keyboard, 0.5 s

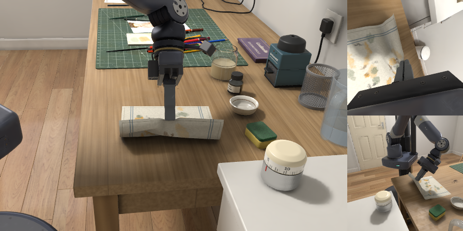R 12 398 633, 6 78 -63, 6 -63 -77, 1. Camera 1229, 3 53 85, 100 -5 0

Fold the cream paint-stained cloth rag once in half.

> d1 f1 w10 i2 x1
